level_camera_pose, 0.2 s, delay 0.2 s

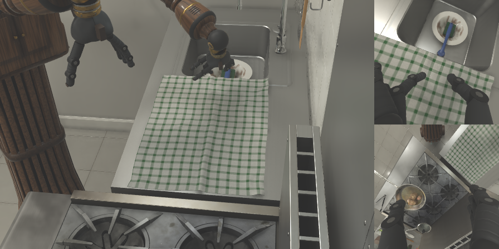R -236 642 984, 0 100 0, 80 0 60, 126, tips 0 -75 145, 23 74 147, 0 74 147, -23 74 147. L 76 1122 1676, 2 87 49, 99 -10 12, 43, tips 0 31 145, 23 -103 129, 0 -29 147, -23 -100 132. Camera 1225, -3 64 77, 100 4 0
R441661496500600500580500560126t500500500i500500500m500500500r500500500 L519781669502587549599490512043t500500500i500500500m500500500r500500500

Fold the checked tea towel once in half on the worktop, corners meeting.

L518784680506583555600497493043t500501500r500497497
